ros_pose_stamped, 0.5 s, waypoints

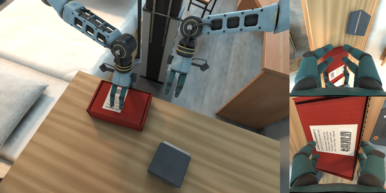R 463 -2 82, 31 2 -95, -95 -5 -31, 105, tips 19 -61 131, 19 61 131, -19 61 131, -19 -60 131. L 411 186 160, 57 2 -82, 82 4 57, 24, tips 18 20 131, 19 -20 132, -19 -20 131, -19 20 132. Base. Camera 742 174 699, -44 -12 -89, -34 94 4
right_pose: {position: {x: 0.4630, y: -0.0022, z: 0.0816}, orientation: {x: -0.717, y: 0.679, z: -0.106, w: 0.114}}
right_gripper: {position: 0.1052}
right_thumb: {thumb_x: 0.0188, thumb_y: -0.0606, thumb_z: 0.1314}
right_index: {index_x: 0.0186, index_y: 0.0608, index_z: 0.1307}
right_middle: {middle_x: -0.0186, middle_y: 0.0613, middle_z: 0.1308}
right_ring: {ring_x: -0.0186, ring_y: -0.0600, ring_z: 0.1314}
left_pose: {position: {x: 0.4108, y: 0.1863, z: 0.1602}, orientation: {x: 0.657, y: 0.691, z: 0.216, w: 0.210}}
left_gripper: {position: 0.0239}
left_thumb: {thumb_x: 0.0185, thumb_y: 0.0204, thumb_z: 0.1314}
left_index: {index_x: 0.0186, index_y: -0.0197, index_z: 0.1315}
left_middle: {middle_x: -0.0186, middle_y: -0.0199, middle_z: 0.1312}
left_ring: {ring_x: -0.0186, ring_y: 0.0196, ring_z: 0.1315}
base: {forward: 0.0000, left: 0.0000, turn_left: 0.000}

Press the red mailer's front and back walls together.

right_pose: {position: {x: 0.4657, y: -0.0020, z: 0.0850}, orientation: {x: -0.717, y: 0.679, z: -0.109, w: 0.115}}
right_gripper: {position: 0.1117}
right_thumb: {thumb_x: 0.0188, thumb_y: -0.0666, thumb_z: 0.1314}
right_index: {index_x: 0.0186, index_y: 0.0652, index_z: 0.1320}
right_middle: {middle_x: -0.0186, middle_y: 0.0644, middle_z: 0.1320}
right_ring: {ring_x: -0.0186, ring_y: -0.0660, ring_z: 0.1314}
left_pose: {position: {x: 0.4115, y: 0.1893, z: 0.1611}, orientation: {x: 0.656, y: 0.691, z: 0.216, w: 0.211}}
left_gripper: {position: 0.0477}
left_thumb: {thumb_x: 0.0185, thumb_y: 0.0374, thumb_z: 0.1314}
left_index: {index_x: 0.0186, index_y: -0.0367, index_z: 0.1315}
left_middle: {middle_x: -0.0186, middle_y: -0.0369, middle_z: 0.1312}
left_ring: {ring_x: -0.0186, ring_y: 0.0366, ring_z: 0.1315}
base: {forward: 0.0001, left: 0.0000, turn_left: 0.000}
